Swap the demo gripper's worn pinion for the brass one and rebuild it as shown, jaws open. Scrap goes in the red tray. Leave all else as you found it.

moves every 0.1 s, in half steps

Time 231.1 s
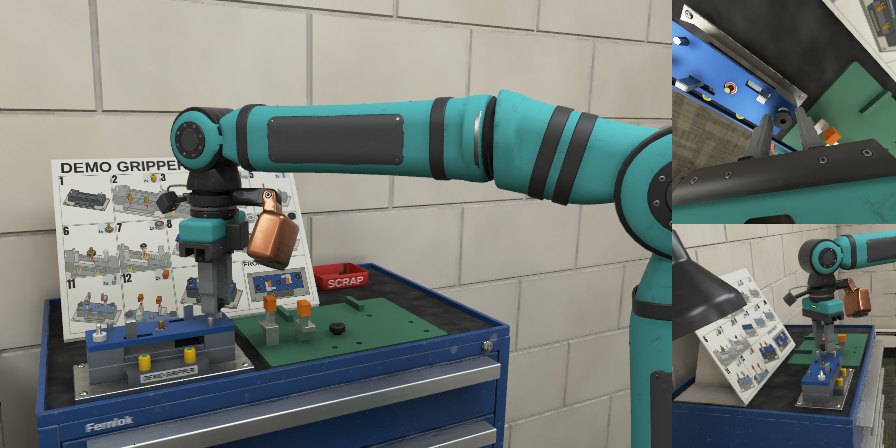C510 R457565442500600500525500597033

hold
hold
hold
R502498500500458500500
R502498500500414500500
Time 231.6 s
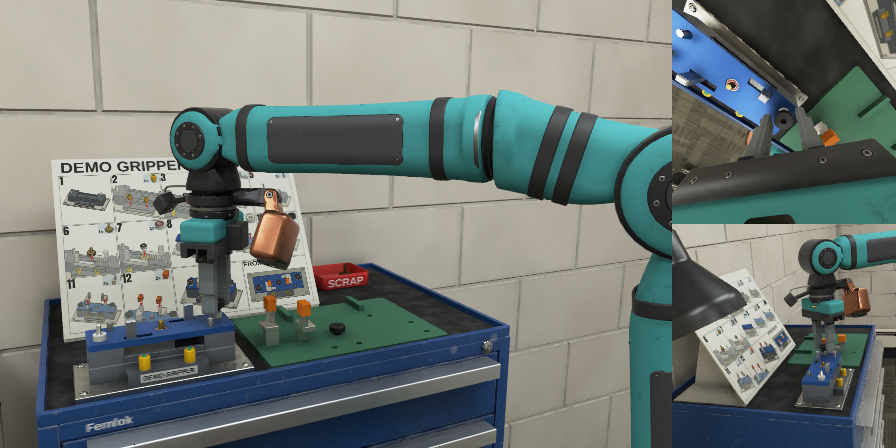C510 R457565442500600500512500599033

R502498500500382500500
R502496498500374500500
R502496498500374500500
R502496498500374500500
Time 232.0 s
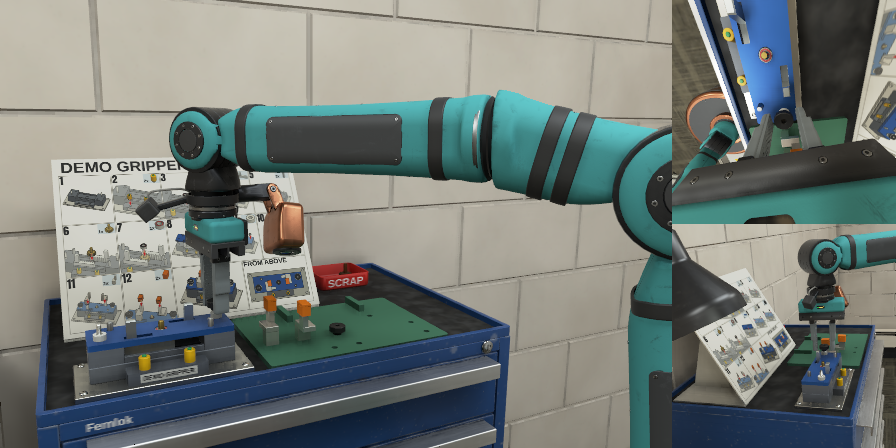C510 R457565442500600500439500579033

R504498501500376500500
R504498501500374500500
R504498499500374502500
R502496498500374502500
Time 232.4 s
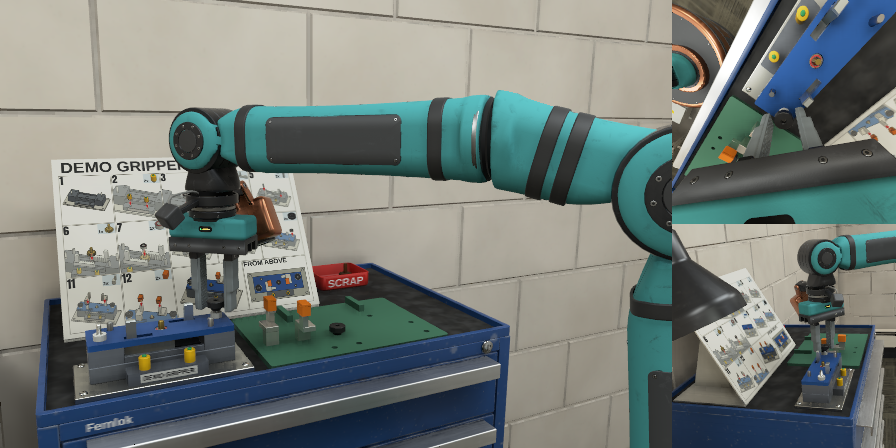C510 R457565442500600500401500513033

R502496498500376502500
R502496500500376500500
R504498501500376500500
R504498501500374502500
